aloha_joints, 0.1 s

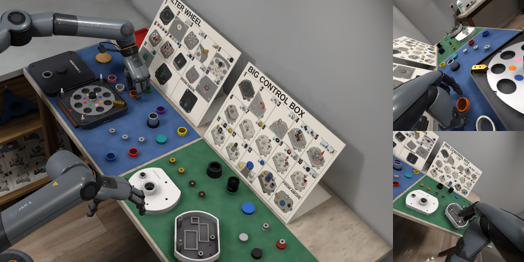R joints 72 121 -59 120 -77 60 -156, 465 -317 1073, 0 0 -100, 100 0 0, 96, tips 17 -13 122, 29 106 123, 6 107 125, -18 107 121. L joints 83 56 -88 51 139 -67 -72, 690 289 882, 0 0 -100, -31 95 0, 25, tips 17 -18 123, 26 -75 124, 6 -44 75, -13 -40 67. Torso joints 576. Base. Camera 291 -1117 2180, 30 64 -71, 93 -35 8
[1.444, 0.973, -1.527, 0.890, 2.432, -1.161, -1.254, 0.26, 0.017, -0.018, 0.123, 0.026, -0.075, 0.124, 0.006, -0.044, 0.075, -0.013, -0.040, 0.067, 1.264, 2.105, -1.028, 2.095, -1.349, 1.044, -2.722, 1.00, 0.017, -0.013, 0.122, 0.029, 0.106, 0.123, 0.006, 0.107, 0.125, -0.018, 0.107, 0.121, 0.576, 0.000, 0.000, 0.000]

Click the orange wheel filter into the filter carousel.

[1.442, 0.977, -1.527, 0.895, 2.432, -1.158, -1.255, 0.18, 0.017, -0.025, 0.123, 0.025, -0.069, 0.124, 0.006, -0.044, 0.075, -0.013, -0.041, 0.066, 1.265, 2.105, -1.027, 2.096, -1.350, 1.044, -2.721, 1.00, 0.017, -0.013, 0.122, 0.029, 0.106, 0.124, 0.006, 0.107, 0.125, -0.018, 0.107, 0.121, 0.576, 0.000, 0.000, 0.000]
